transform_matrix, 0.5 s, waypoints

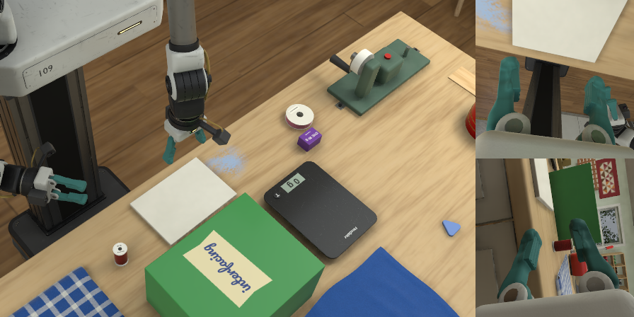R 254 -141 37, 79 61 -4, 1 6 100, 32. L 380 46 168, -1 1 -100, -2 -100 -1, 72. Camera 949 -476 1149, -38 47 -79, 69 72 9
right matrix: -0.612 0.006 0.791 0.254 0.789 0.065 0.611 -0.141 -0.047 0.998 -0.044 0.037; gripper: 0.032
left matrix: 1.000 -0.020 -0.010 0.380 -0.020 -1.000 0.008 0.046 -0.010 -0.008 -1.000 0.168; gripper: 0.072

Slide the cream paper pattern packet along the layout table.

right matrix: -0.574 0.004 0.819 0.246 0.819 0.005 0.574 -0.128 -0.001 1.000 -0.006 0.008
left matrix: 1.000 -0.029 0.003 0.402 -0.029 -1.000 -0.001 0.036 0.003 0.001 -1.000 0.056
